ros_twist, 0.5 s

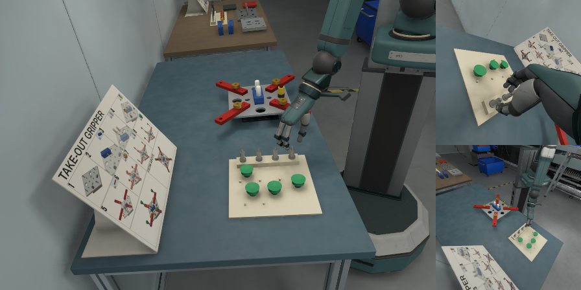R 504 -266 86, 6 -4 -100, 84 -54 7, 40, tips 15 19 124, 24 74 126, 6 74 125. Base. Camera 1235 -88 642, -69 -41 -59, -44 89 -11

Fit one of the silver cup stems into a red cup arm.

twist: {linear: {x: -0.009, y: 0.000, z: -0.048}, angular: {x: 0.00, y: 0.00, z: 0.00}}
gripper: {position: 0.030}
thumb: {thumb_x: 0.000, thumb_y: 0.012, thumb_z: 0.000}
index: {index_x: 0.000, index_y: -0.012, index_z: -0.001}
middle: {middle_x: 0.000, middle_y: -0.008, middle_z: 0.000}
cmd_vel: {linear: {x: 0.000, y: 0.000}, angular: {z: 0.000}}
